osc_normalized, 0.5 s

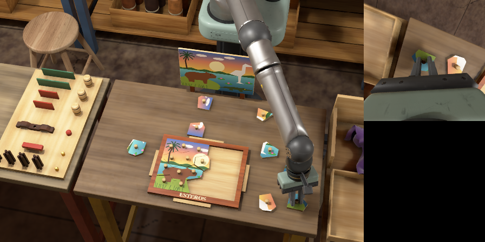R 737 335 23, 22 10 -97, 44 -90 0, 16. Base. Camera 1502 222 1480, -55 -17 -81, -22 97 -5

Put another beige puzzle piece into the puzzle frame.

[0.000, 0.000, 0.000, 0.000, 0.000, 0.000, 0.84, 0.000, 0.000, 0.000]
